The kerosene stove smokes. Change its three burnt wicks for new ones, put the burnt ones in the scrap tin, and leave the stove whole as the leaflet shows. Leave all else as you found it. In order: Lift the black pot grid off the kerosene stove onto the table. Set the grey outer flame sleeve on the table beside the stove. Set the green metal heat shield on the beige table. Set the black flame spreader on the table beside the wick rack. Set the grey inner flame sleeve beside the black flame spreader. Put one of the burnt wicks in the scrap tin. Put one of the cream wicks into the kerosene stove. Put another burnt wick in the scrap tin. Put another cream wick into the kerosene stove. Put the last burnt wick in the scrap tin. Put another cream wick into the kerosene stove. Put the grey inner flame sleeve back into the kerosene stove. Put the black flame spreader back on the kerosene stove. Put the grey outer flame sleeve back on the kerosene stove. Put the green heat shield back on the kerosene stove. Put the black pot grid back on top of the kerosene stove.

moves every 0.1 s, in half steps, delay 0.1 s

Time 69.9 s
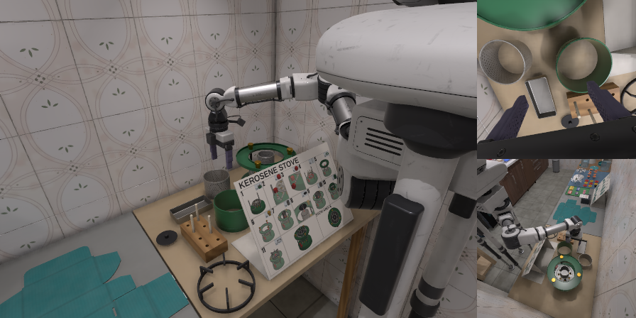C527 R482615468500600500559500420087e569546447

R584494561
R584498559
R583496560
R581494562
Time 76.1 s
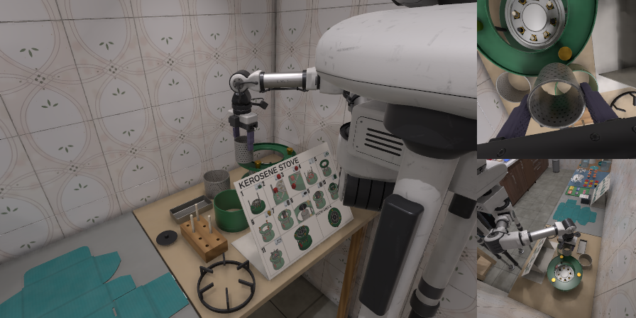C527 R498603472500600500559500420069e585544443

R430506424e450508516
R428506423e445524520
R426508423e439518515
R427508425
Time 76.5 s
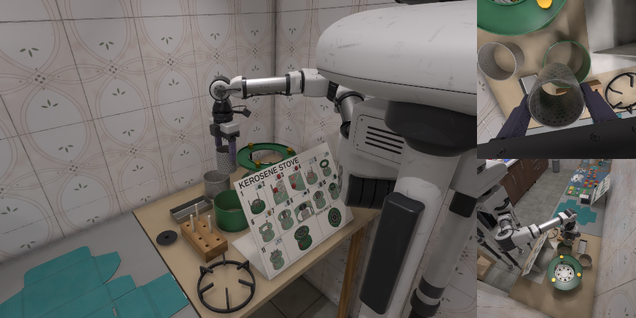C527 R482605455500600500559500419069e574545446

R427508425
R428510423
R430510422
R430512422
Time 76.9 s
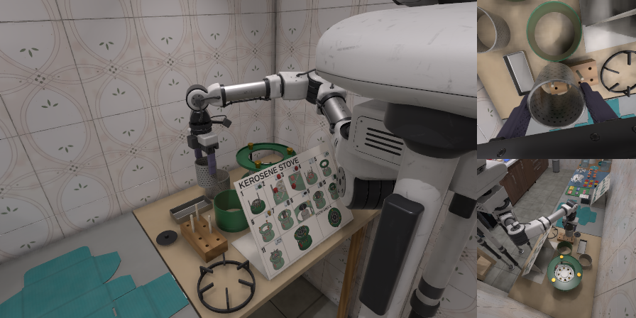C527 R467607439500600500559500420069e559546447

R431514420
R433514421
R434514423
R439524429
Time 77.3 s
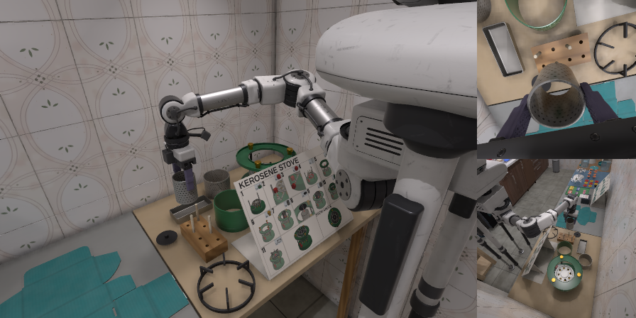C527 R452610422500600500559500420069e541546445

R446538440
R465562464
R486578486
R498584496
